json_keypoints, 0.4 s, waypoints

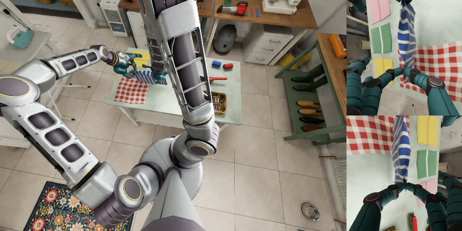R 638 -347 202, 41 -21 -89, 61 -66 44, 0, tips 0 -15 231, 37 124 232, 0 14 234, -37 124 232. L 806 -188 201, 17 -45 -88, -60 66 -45, 0, tips 0 14 231, 37 -123 232, 0 -14 233, -37 -123 232. Camera 24 -34 1040, 29 -21 -93, -58 -82 0
{"right": {"points": [588.4, -321.2, 308.0, 632.0, -340.0, 197.3, 644.2, -353.1, 206.2], "thumb": [0.0, -14.7, 231.3], "index": [36.8, 123.9, 232.0], "middle": [0.0, 13.6, 234.4], "ring": [-36.8, 123.9, 232.0]}, "left": {"points": [785.3, -134.7, 306.8, 800.2, -181.6, 196.9, 812.3, -194.8, 206.0], "thumb": [0.0, 13.9, 231.0], "index": [36.8, -123.1, 232.3], "middle": [0.0, -13.8, 232.9], "ring": [-36.8, -123.4, 232.4]}}

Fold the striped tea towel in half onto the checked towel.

{"right": {"points": [676.3, -296.3, 305.1, 728.3, -319.1, 198.9, 740.5, -331.1, 209.3], "thumb": [0.0, 9.9, 219.1], "middle": [0.0, -24.0, 213.9]}, "left": {"points": [865.0, -101.1, 302.4, 889.3, -152.6, 196.3, 901.4, -164.6, 206.7], "thumb": [0.0, -9.1, 220.0], "index": [36.9, -123.3, 231.6], "middle": [0.0, 20.2, 215.9], "ring": [-36.9, -123.3, 232.2]}}
